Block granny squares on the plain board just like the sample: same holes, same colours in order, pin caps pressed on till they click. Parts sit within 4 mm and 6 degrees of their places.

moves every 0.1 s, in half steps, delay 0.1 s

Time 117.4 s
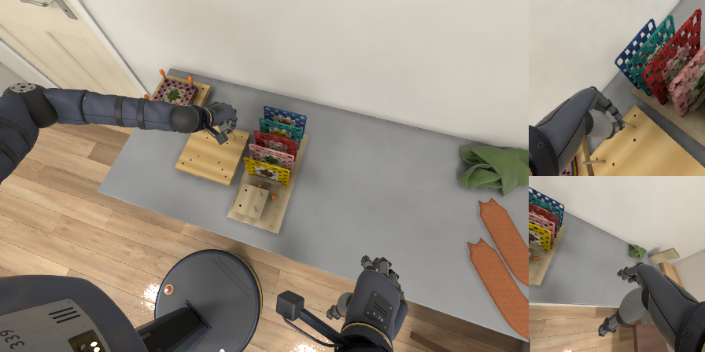C569 R531620240500600500567500574096t515488623i521606624m504606625r487607622l472604602e537583144 L461671356503600505441506420000t515461624i516445625m507455563r490457556l478458551e368600330

Le500494503
L498500501
hold
hold
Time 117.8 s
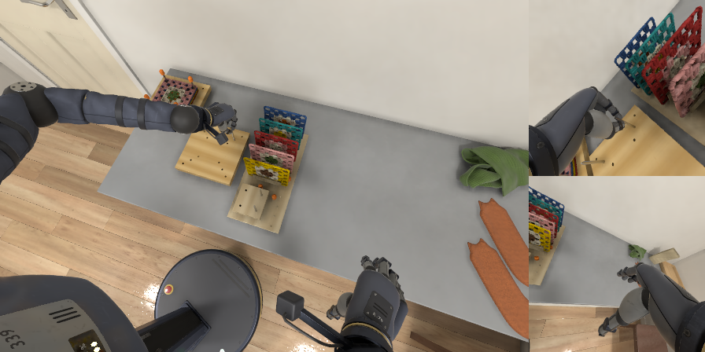C569 R531620240500600500567500574096t515488623i521606624m504606625r487607622l472604602e537583144 L461671357503600505441506420000t515461624i516445625m507455563r490457556l478458551e368599330

L502504499
L500510497
L500514497
L500514500
L501512502
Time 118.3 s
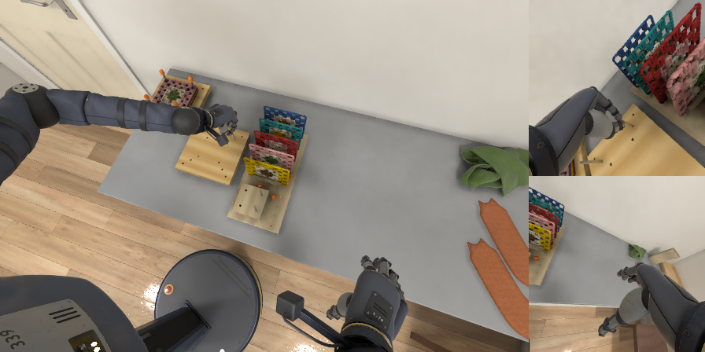C569 R531620240500600500567500574096t515488623i521606624m504606625r487607622l472604602e537583144 L461673356503600505441506420000t515461624i516445625m507455563r490457556l478458551e368600330

L501508502
L500504500
L500502500
hold
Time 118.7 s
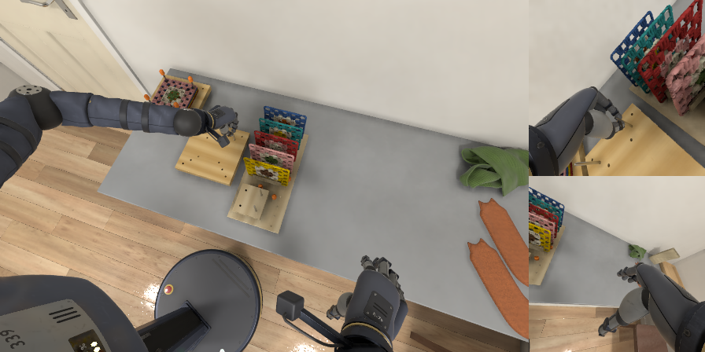C569 R531620240500600500567500574096t515488623i521606624m504606625r487607622l472604602e537583144 L461675357503600505441506420000t515461624i516445625m507455563r490457556l478458551e369601330

hold
Lt500492497i501506498
Lt500497499i500502499
Lt500501500i500499500
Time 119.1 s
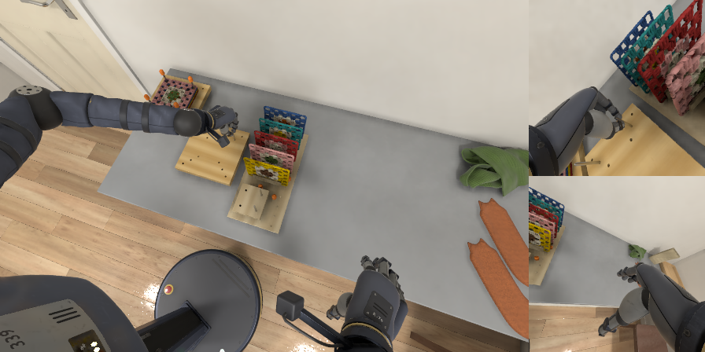C569 R531620240500600500567500574096t515488623i521606624m504606625r487607622l472604602e537583144 L462675357503600505441506420000t515461624i516444625m507455563r490457556l478458551e369601330

Lt500503500i500498500
Lt501504500i500497500
Lt500504500i499496500
Lt500509500i499492500m500502503r500502504l500501504
Lm500501504r500501503l500501503
